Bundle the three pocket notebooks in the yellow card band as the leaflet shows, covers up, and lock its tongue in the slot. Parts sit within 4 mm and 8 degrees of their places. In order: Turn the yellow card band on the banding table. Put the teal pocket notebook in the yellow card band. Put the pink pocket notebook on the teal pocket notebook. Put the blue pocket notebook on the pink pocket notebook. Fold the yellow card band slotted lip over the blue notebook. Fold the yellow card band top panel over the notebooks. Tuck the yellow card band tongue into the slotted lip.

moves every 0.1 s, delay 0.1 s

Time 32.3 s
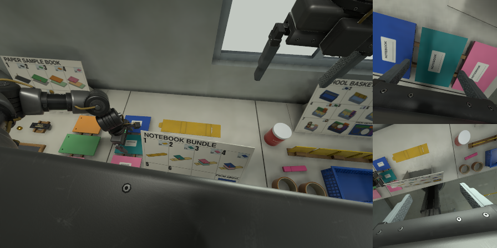C562 R550557304500600500599500486110e611489289 L427685323500600501495501400110e375584311 E509562

L501513496
L500508496
hold
hold
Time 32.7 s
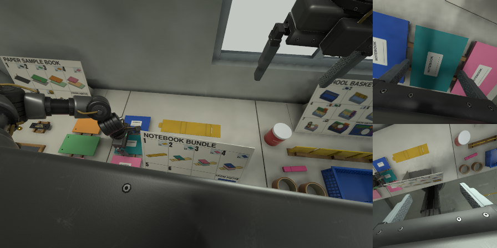C562 R550557304500600500599500486110e610489288 L426689321500600500495500400110e375587309 E509562

hold
L503501501
L505502502
L504502502
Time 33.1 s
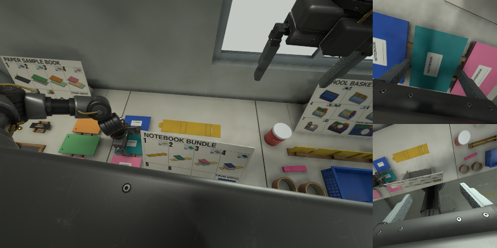C562 R550557304500600500599500486110e611489288 L427690321500600500495500400110e375587309 E509562

L501502501
L500504500e502499503
L499505500e503500503
L499505501e502502501
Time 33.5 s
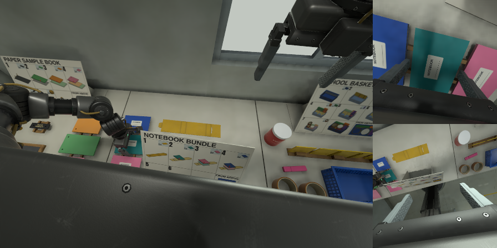C562 R550557304500600500599500486110e611489288 L428691321500600500495500400110e377587310 E509562

L500505501
hold
L500501500
hold
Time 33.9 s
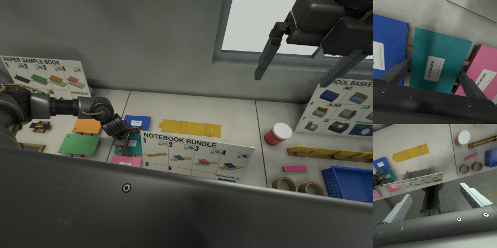C562 R550556304500600500599500486110e611489288 L427693322500600500495500400110e377588310 E509562

hold
L500500500500500500497
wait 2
L500500500500500500497
hold
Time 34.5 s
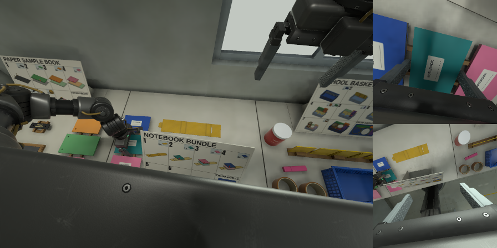C562 R550556304500600500599500486110e611489288 L427693322500600500495500400107e377588310 E509562

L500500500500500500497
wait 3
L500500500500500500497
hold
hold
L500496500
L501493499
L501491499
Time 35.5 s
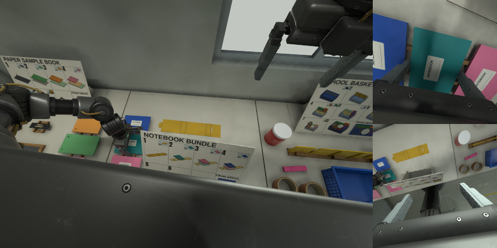C562 R550556304500600500599500486110e611489288 L427692322500600500495500400104e377588310 E509562

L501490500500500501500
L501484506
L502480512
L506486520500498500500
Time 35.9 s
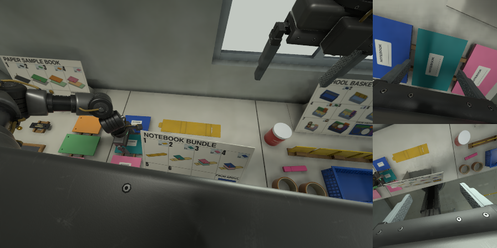C562 R550556304500600500599500486110e611489288 L428686323500600500495500400105e377585311 E509562

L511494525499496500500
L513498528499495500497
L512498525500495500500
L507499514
